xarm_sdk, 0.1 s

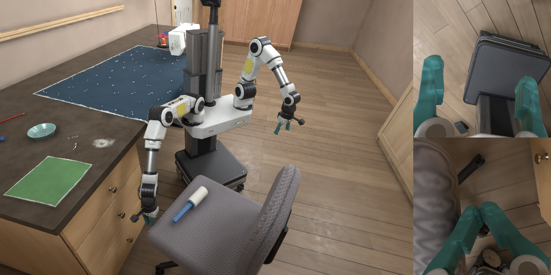R 390 -571 458, 12 -15 -98, -74 -67 1, 0. L 359 220 704, 0 0 -100, 0 -100 0, 72. Camera 993 -661 1410, -67 42 -62, 50 87 4
right.set_servo_cartesian([390.2, -570.7, 457.9, 179.4, -11.1, -47.5])
right.set_gripper_position(0)
left.set_servo_cartesian([359.3, 220.1, 703.7, -179.9, 0.1, 0.0])
left.set_gripper_position(850)

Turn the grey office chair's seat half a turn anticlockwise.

right.set_servo_cartesian([432.7, -589.8, 458.3, 179.8, -14.0, -47.6])
right.set_gripper_position(1)
